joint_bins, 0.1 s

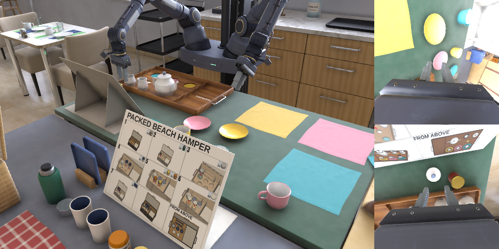R joints -1 58 -2 63 -22 61 16, 616 -206 123, 0 0 -100, -9 -100 0, 40. L joints 65 23 36 121 -23 0 62, 461 379 166, 64 -8 -77, 76 -10 64, 25. Torso joints 575. Base. Camera 1545 1008 711, -66 -56 -51, -63 77 -3

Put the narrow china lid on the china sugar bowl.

129 134 128 124 128 126 128 93 128 128 128 128 128 128 128 58 128 128 128 128
